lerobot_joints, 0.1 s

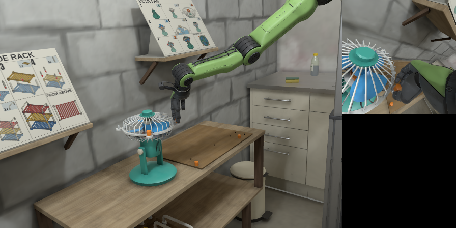R joints 29 42 45 -96 111, 389 -627 246, 1 -3 -100, -75 -66 2, 23, tips 15 28 124, 24 66 126, 5 66 126, -10 41 58. Torso joints 942. Base. Camera 1386 67 613, -78 -57 -27, -57 82 -7
{"j1.pos": 28.7, "j2.pos": 41.5, "j3.pos": 45.3, "j4.pos": -95.7, "j5.pos": 111.4, "grip.pos": 24, "thumb_x.pos": 15.0, "thumb_y.pos": 28.4, "thumb_z.pos": 124.1, "index_x.pos": 24.1, "index_y.pos": 66.0, "index_z.pos": 125.5, "middle_x.pos": 5.4, "middle_y.pos": 66.1, "middle_z.pos": 125.6, "ring_x.pos": -9.9, "ring_y.pos": 41.4, "ring_z.pos": 57.5, "t1.pos": 942.3, "forward.pos": 0.0, "left.pos": 0.0, "turn_left.pos": 0.0}

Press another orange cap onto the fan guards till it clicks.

{"j1.pos": 28.6, "j2.pos": 41.5, "j3.pos": 45.4, "j4.pos": -95.7, "j5.pos": 111.4, "grip.pos": 29, "thumb_x.pos": 15.1, "thumb_y.pos": 25.9, "thumb_z.pos": 124.1, "index_x.pos": 24.1, "index_y.pos": 68.6, "index_z.pos": 125.5, "middle_x.pos": 6.5, "middle_y.pos": 68.4, "middle_z.pos": 125.1, "ring_x.pos": -10.0, "ring_y.pos": 40.2, "ring_z.pos": 64.2, "t1.pos": 942.2, "forward.pos": 0.0, "left.pos": 0.0, "turn_left.pos": 0.0}
